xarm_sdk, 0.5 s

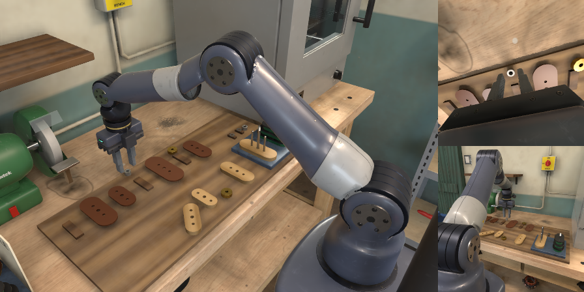R 658 138 928, 0 0 -100, 1 -100 0, 30. Base. Camera -35 562 1536, 53 -62 -58, -76 -65 0
arm.set_servo_cartesian([658.3, 137.6, 928.4, 179.8, 0.0, 0.3])
arm.set_gripper_position(234)
base.move(0.0, 0.0, 0.0)

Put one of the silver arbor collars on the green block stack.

arm.set_servo_cartesian([656.8, 138.2, 914.3, 179.8, 0.0, 0.3])
